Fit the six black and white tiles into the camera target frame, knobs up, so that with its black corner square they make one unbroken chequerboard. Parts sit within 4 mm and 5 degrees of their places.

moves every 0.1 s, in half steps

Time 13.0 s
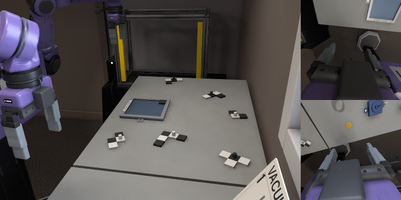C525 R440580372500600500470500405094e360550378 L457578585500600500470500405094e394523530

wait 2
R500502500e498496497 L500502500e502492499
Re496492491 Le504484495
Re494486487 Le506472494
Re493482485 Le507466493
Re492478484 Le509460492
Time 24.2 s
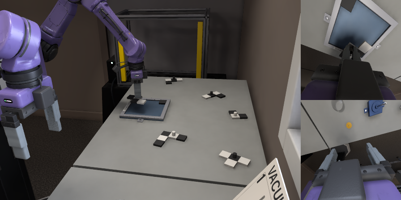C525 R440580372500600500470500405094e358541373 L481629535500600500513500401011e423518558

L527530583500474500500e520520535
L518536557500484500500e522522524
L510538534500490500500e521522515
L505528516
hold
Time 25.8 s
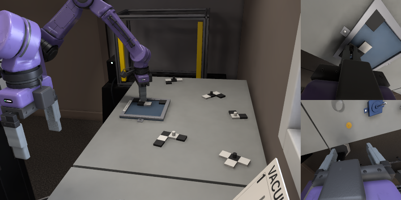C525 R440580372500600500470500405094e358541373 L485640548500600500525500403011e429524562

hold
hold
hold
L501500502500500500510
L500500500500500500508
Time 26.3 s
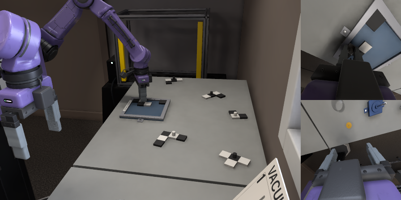C525 R440580372500600500470500405094e358541373 L485640548500600500525500403021e429524562

hold
L500500500
L500496500
L500474500
L500448500500500500516
L500422500
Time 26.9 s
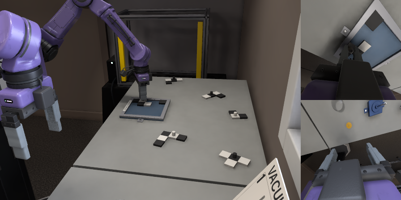C525 R440580372500600500470500405094e358541373 L485638548500600500525500403019e428522563

L498410501
L498416501
L500430500
L500456500
hold
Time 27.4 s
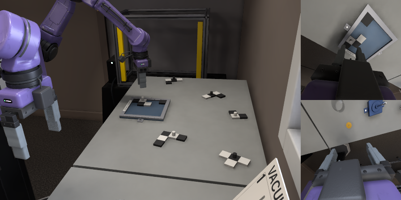C525 R440580372500600500470500405094e358541373 L485621548500600500525500403035e420516564

hold
hold
hold
B500500502
B501500509
B502500521
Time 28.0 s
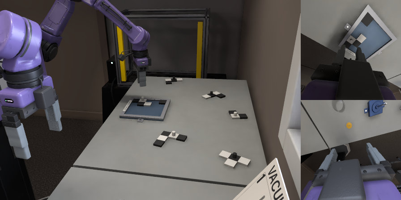C525 R441580372500600500470500404094e359541373 L485620549500600500526500403035e419516565

R502500503 L499500503 B502500533
B503500543
B504500552
L499500503 B505500561
R503500501 B505500568
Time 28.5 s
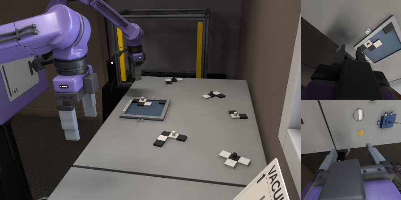C525 R459580387500600500484500401094e380541377 L478620567500600500539500408035e409515576

L499500503 B506500575
B506500579
B507500583
R499500503 B507501584
B507501585
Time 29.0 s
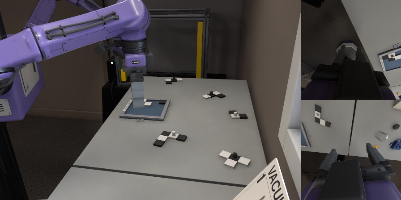C525 R491580427500600500514500401094e416541392 L455620605500600500565500424035e388515591

B506501584
B506501581
B506500577
B506500570
B505500563
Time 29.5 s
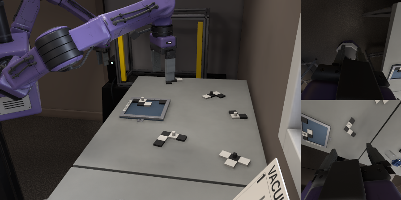C525 R508580471500600500541500409094e446541416 L424620632500600499583500445035e364515599

B504500555
R498498497 B504500546
R498498497 B503500536
L502500499 B502500525
R502500496 L503500498 B501500513
